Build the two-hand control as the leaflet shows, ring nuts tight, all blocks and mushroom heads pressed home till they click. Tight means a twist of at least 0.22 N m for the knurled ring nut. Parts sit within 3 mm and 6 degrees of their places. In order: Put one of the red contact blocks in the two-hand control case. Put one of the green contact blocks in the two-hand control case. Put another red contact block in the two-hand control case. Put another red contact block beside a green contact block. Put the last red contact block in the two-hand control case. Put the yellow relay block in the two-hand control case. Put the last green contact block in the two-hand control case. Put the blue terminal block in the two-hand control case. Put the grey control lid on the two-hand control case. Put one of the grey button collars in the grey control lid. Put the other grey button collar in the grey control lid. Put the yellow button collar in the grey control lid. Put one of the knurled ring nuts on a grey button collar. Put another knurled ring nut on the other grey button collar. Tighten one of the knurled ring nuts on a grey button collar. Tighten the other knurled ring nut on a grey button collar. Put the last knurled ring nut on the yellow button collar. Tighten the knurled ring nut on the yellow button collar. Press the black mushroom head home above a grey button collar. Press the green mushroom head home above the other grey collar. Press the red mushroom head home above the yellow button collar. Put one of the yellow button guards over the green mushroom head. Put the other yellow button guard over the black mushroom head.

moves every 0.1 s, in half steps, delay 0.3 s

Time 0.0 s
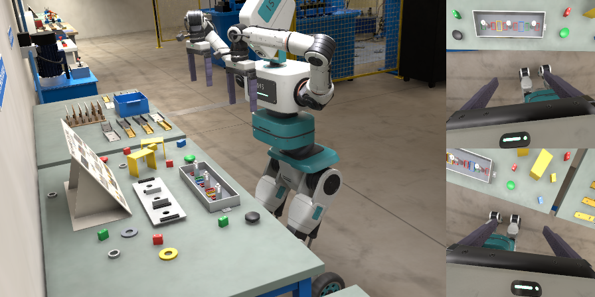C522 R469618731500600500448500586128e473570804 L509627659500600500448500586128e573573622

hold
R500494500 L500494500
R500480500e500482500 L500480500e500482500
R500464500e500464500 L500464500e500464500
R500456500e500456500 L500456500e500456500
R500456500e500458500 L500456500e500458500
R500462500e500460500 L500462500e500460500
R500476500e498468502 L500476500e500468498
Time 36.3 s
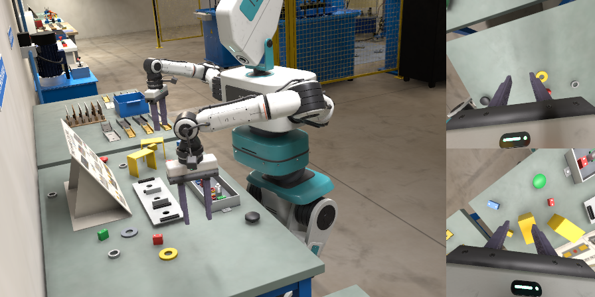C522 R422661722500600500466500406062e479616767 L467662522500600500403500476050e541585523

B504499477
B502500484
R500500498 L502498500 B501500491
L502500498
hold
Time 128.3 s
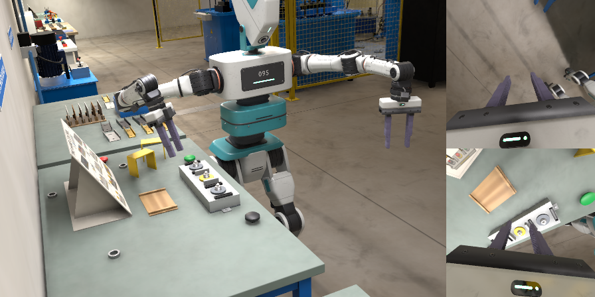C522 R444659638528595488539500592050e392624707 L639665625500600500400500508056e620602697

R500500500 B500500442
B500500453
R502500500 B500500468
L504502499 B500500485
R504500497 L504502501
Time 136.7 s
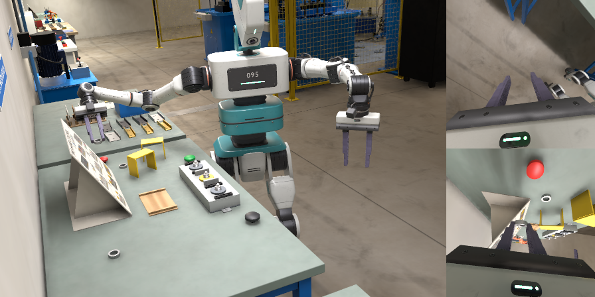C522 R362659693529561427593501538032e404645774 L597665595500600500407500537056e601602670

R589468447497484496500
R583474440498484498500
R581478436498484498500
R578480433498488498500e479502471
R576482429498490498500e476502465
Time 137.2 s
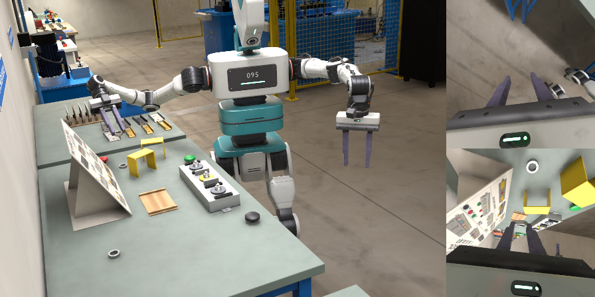C522 R385650683541561432585500552032e405645774 L597665595500600500407500537056e601602670

R571484426495490497500e474494462
R569488426495490497500e471488458
R562490431498492498500e471486458
R551492441498494498500e476486461
R529496465
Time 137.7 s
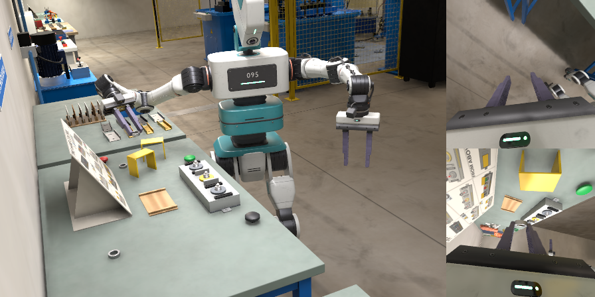C522 R408645662551560438578500563032e398644766 L597665595500600500407500537056e601602670

R508498489
hold
hold
hold
hold
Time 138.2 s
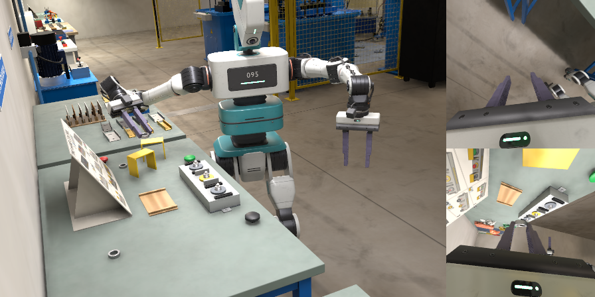C522 R417644652553559439575500566032e393641758 L597665595500600500407500537056e601602670

B502500505
B507500518
L502502500 B513500535
R503502495 L504502499 B519501550
L504502499 B523501559
B525501561
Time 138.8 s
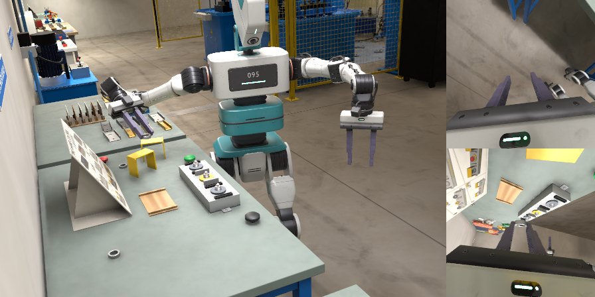C522 R419644649555558440574500567032e393641754 L601664596500600500406500535056e603602670

B523501558
B519501548
R500498502 B513501533
R498498502 B506501516
R494498503 L496498499 B506500503
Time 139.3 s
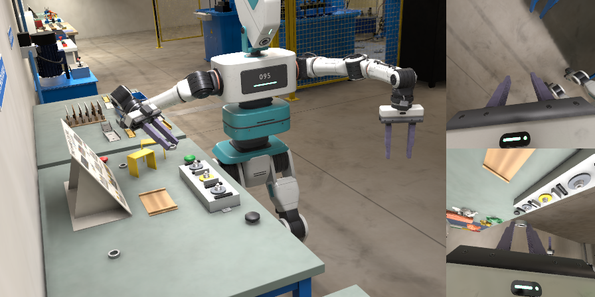C522 R449644615567559455556500583032e398641715 L638665606500600500401500512056e621602679

B515500498
R500502498 B529500498
B542500498
B551500498
L500500500 B557500497
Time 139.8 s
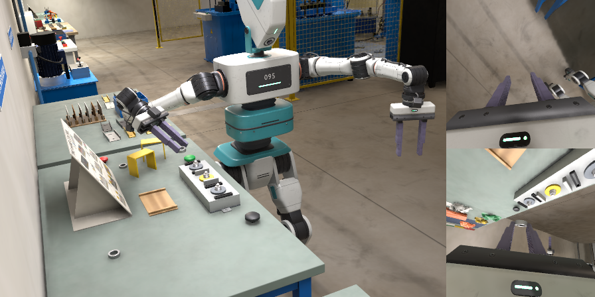C522 R455643609569558457553500585032e402641702 L644664607500600499400500508056e626602679

B561499497
B561499498
B557500498
B551500498
B542500498
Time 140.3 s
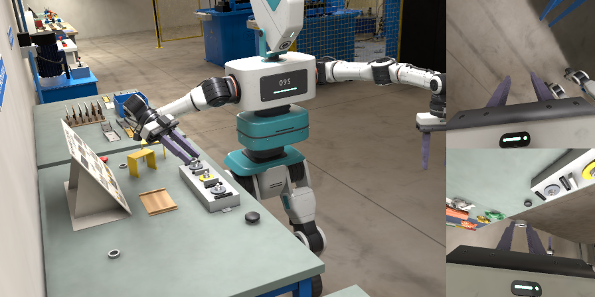C522 R467644580568558456554500584032e413641678 L656665576500600500400500509056e637602652

B531500498
B518500499
hold
hold
hold
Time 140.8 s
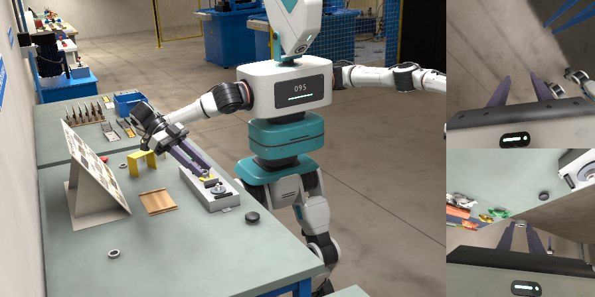C522 R476644558568559456554500584032e423641654 L665665553500600500400500510056e647602627

hold
hold
hold
hold
hold
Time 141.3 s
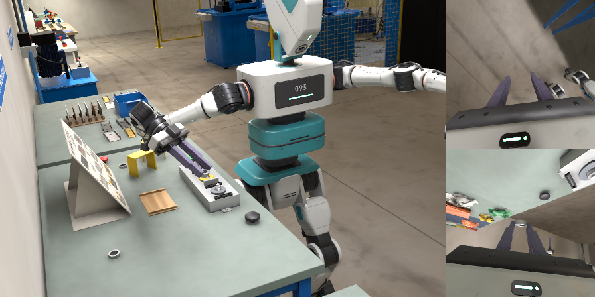C522 R476644558568558456554500584032e424641653 L665665553500600500400500510056e647602626

B500500496
B501500489
B502500482
B503500476
L498500498 B504500470
R498500500 B505500464
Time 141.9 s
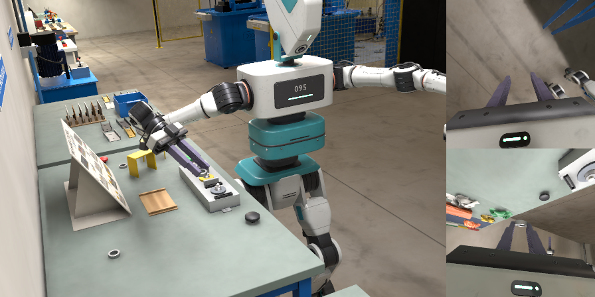C522 R474644559568558455555500583032e423641655 L663665551500600500401500511056e647602624

R498500500 B506500458
B506500452
B507499447
B507499442
R498502500 L498500498 B508500438
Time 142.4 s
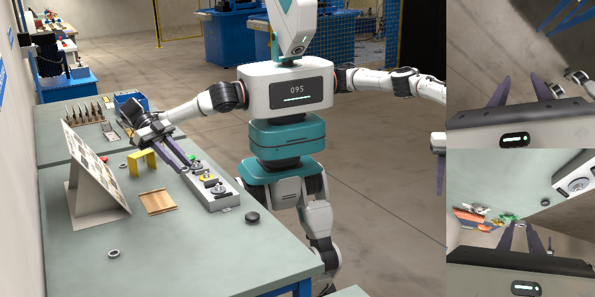C522 R460644567561558447565500576032e422641668 L647665535500600500403500524056e639602609

B508500434
B509499430
B510499426
L498500498 B510499423
B510499421
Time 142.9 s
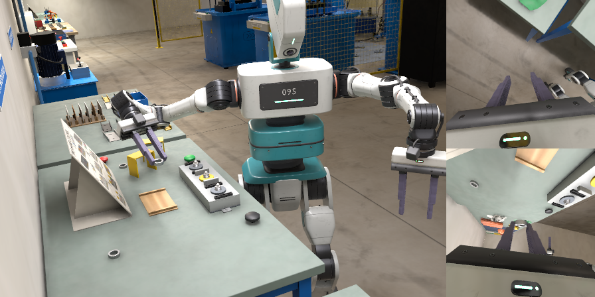C522 R438644585548558434581500559032e424641693 L612665512500600500411500545056e622602586

R500498502 B510499420
B510500418
B510500417
B511499417
B511499418
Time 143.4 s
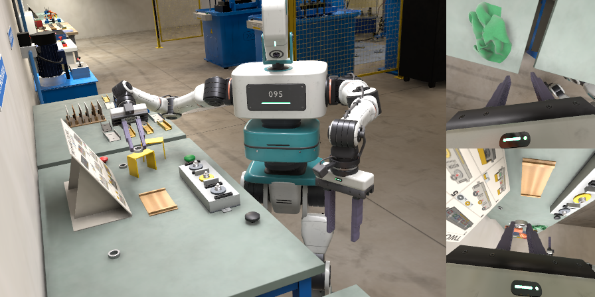C522 R415644620524558422596500529032e435641723 L555665493500600500431500572056e592603562

B510499419
B510499420
B510499421
B510499424
B509500427
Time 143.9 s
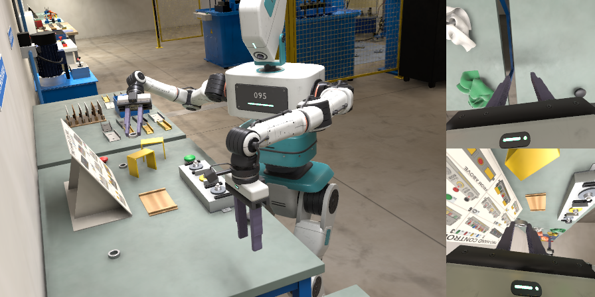C522 R404644659498558419600500497032e456641750 L498665494500600500457500590056e554603548

B509500430
B508500434
B508499438
B507499443
B507500448
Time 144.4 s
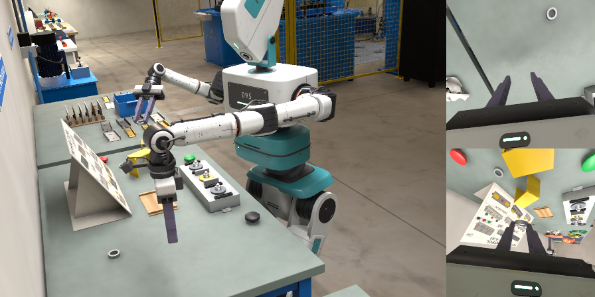C522 R406644695475558423595500469032e482641768 L449665511500600500484500599056e517602546

R500500498 L502500498 B506500453
B505500459
B504500465
B504500471
R500500498 B503500477
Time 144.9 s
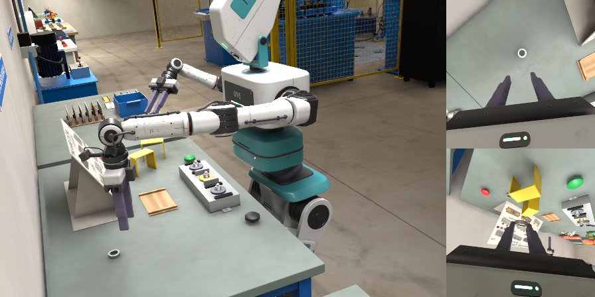C522 R413644719460558429587500450032e504641776 L418665530500600500504500600056e491602552

L500500498 B502500483
R500500498 L502500498 B501500490
hold
hold
hold
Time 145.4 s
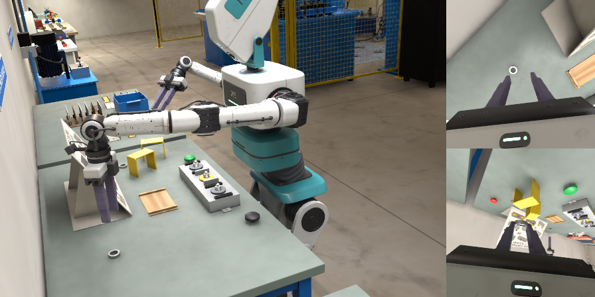C522 R418644729454558433582500443032e515641778 L405665541500600500513500599056e479602556

hold
R503502495500498500500 L500504498500502500500
R515508469500484500500 L498524488501510504500
R529514443498470500500 L496546476501522508500
R535516429498464500500e480506501 L497560468504528510500
R539518429498462500500 L497564470504528510500
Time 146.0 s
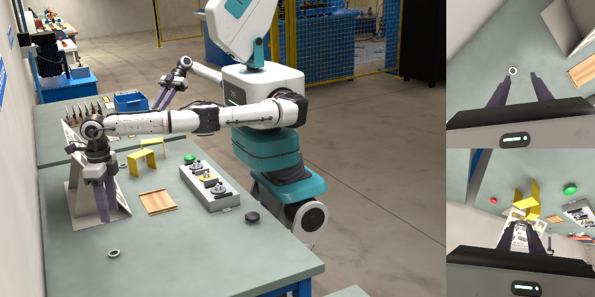C522 R418644730453558434582500443032e515641778 L405665541500600500514500599056e478603556

R539518429498462500500 L496558478501522508500
R539518429498462500500e473490506 L498546486501514504500
R539518431498462500500e466492505 L497532494500508502500
R538518433498464500500e461486506 L498520498
R538518433498464500500e457480507 L500508500
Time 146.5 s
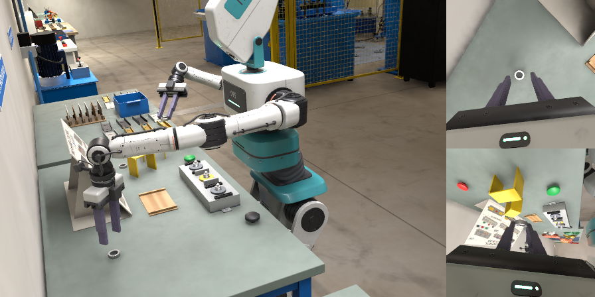C522 R428648711478557421596500472032e510640779 L404680534493600503536500593056e482610548

R540518433498462500500e448474506
R540518433498462500500e442470505
R538518435498464500500e438454506
R538516435498464500500e428430504
R538518435498464500500e416418495
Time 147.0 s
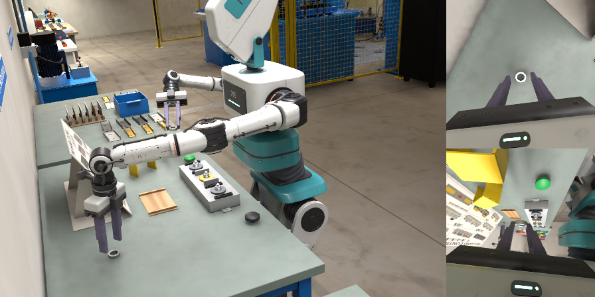C522 R439654692507556417600500509032e498635781 L404685533492600503540500592056e482613549

R538518437498464498500e406424481
R538518437498464498500
R536518437498464500500
R536520437498464500500e397466442
R535524440500462500500e399484429
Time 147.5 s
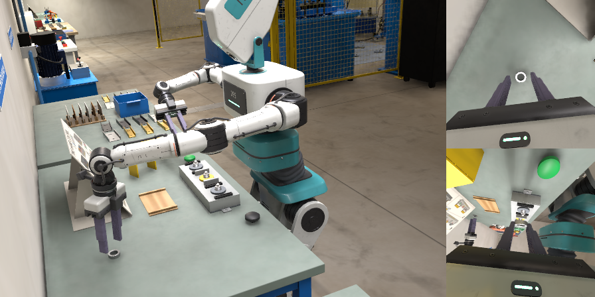C522 R449658676534555423592500540032e476617780 L404685533492600503540500592056e482613548

R533530444498464498500e409500426
R526536457498472498500
R516542473498482500500
R506536489500492502500
R502524498
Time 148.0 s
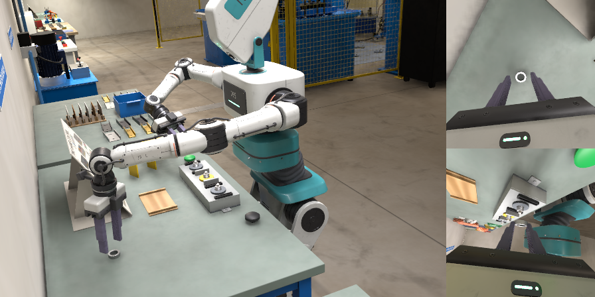C522 R459665659560554440571499571032e448609762 L404685533492600503540500592056e482613548

R500510500500500500500
hold
hold
hold
hold
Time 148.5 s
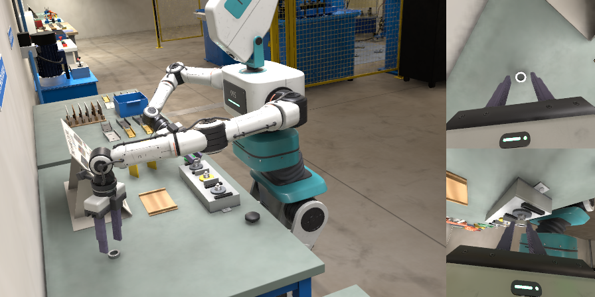C522 R462673654567553448562500579032e442611755 L404685533492600503540500592056e482613548

R498502500 L502516498
R496506501 L504532497
R498510500 L502536498
R500512500 L500530498
R500514500 L500518500
R500514500 L500506500
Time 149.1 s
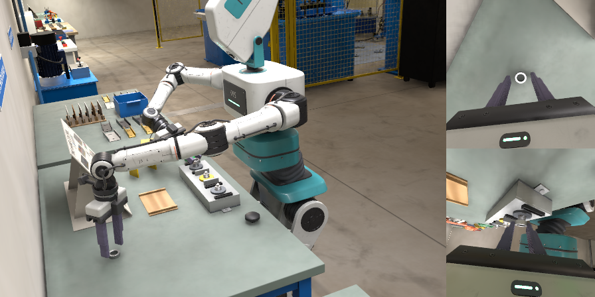C522 R462674654567553448562500579032e442611755 L404689533492600503540500592056e482615548

R500510500
R498504500
L500500500500500500466
hold
hold
hold
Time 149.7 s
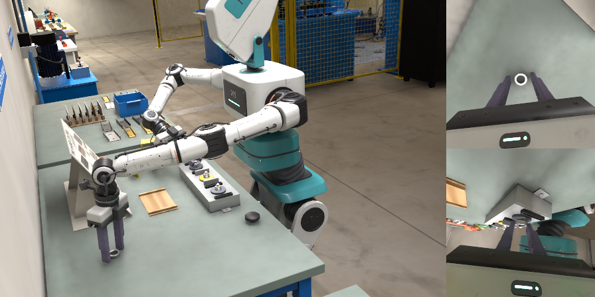C522 R462676654567552448562500579032e441612754 L404693533492600503540500592056e482617549

hold
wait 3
R498504500500500502510
hold
hold
hold
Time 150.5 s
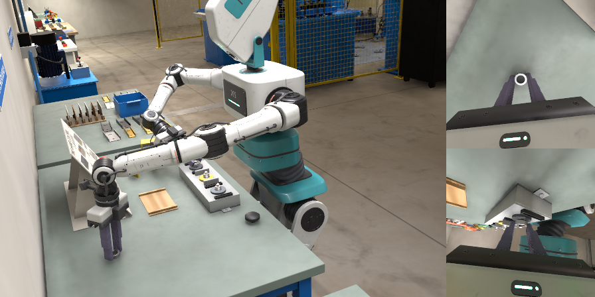C522 R462676654567552448562500579032e441612754 L404693533492600503540500592033e482617549

R500500500505500507500 L507484507500502500500
R500500500513500516500 L521458517500506500500
R500500502518500521500e500482498 L537448530500512500500e548456444
R500502500518500523500e497464492 L554460548502516500500e555462440
R498502500518500523500 L564474558502518498500e558472448
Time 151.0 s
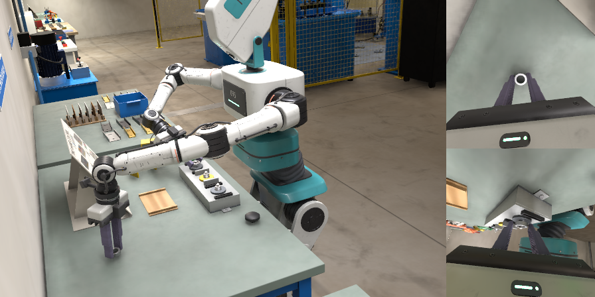C522 R461677654565557449562500579042e441612754 L405690534492600503541500591033e483616547

R498500500518500523500 L573480563502522498500e559478454
R500502502520500525500 L578480570502522498500e556482460
R500502502520500525500 L581482572502522498500e551484467
R498502502520500525500 L581482572502524498500e545484475
R498504502520500525500 L581482572504524497500e539486479
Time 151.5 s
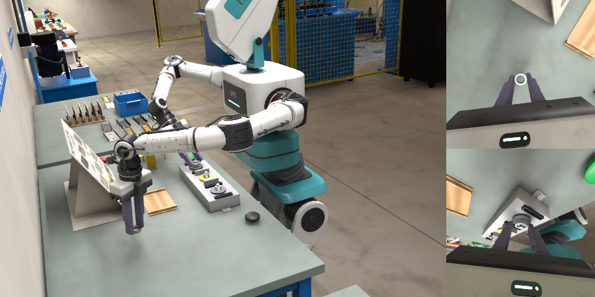C522 R461677654549578461562500579042e440603751 L422681549492600504556501583033e499606532

R498502502520500525500 L581482572502524498500
R498502500520500525500 L580482570502524498500
R498502502521500527500 L580484570502522498500
R498504502521500527500 L579482572502522498500
R498504502520500525500 L581482572502524498500e510484498
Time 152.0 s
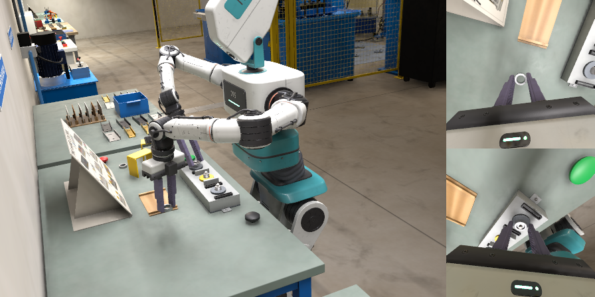C522 R461678654528593478562500579042e437589741 L444676568493600505573502569033e511602525

R496502503520500525500 L581482572502524498500e503480504
R496502503518500523500 L579482572502524498500e493484507
R500500500510500513500 L579486572502524498500e485484510
R500500500 L574496569502522498500
L557516552500516498500
